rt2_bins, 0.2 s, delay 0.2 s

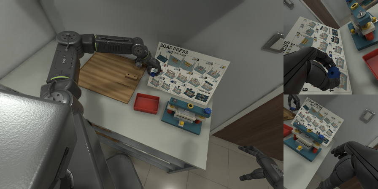R 542 -187 250, -10 26 -96, 72 68 12, 81, tips 13 -10 103, 18 89 104, 3 90 105, -11 90 102, -24 88 86. L 518 371 171, -1 1 -100, -88 47 1, 25, tips 13 -20 104, 20 -57 105, 5 -59 105, -9 -36 47, -18 -35 43. Base. Camera 187 -57 753, 29 47 -83, 88 -47 4

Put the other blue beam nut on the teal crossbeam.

0 128 128 128 128 128 128 0 128 128 128 128 128 128 128 128 128 128 128 128 128 128 128 130 90 134 128 128 158 221 128 128 128 128 128 128 128 128 128 128 128 128 128 128 128 128 128 128
